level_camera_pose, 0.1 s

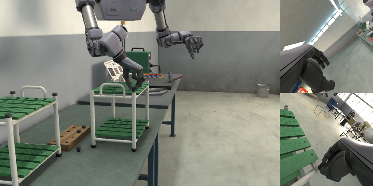R -28 246 1270, 3 100 1, 95 -3 31, 11, tips 15 33 124, 22 61 126, 5 58 125, -12 43 56, -28 41 51. L 291 126 1563, 15 77 -62, -8 63 77, 43, tips 15 -18 124, 23 -76 126, 5 -75 126, -11 -40 66, -27 -38 60. Base. Camera 556, 0 21 98, 100 0 0
R493562567503600501595497531011t500500500i500500500m500500500r500500500l500500500 L573531641515577438492563577043t500500500i500500500m500500500r500500500l500500500 B500500500

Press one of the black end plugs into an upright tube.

R493563568502600501595498531000t506537480i498476489m500481489r500499501 Lr500499499l500500499
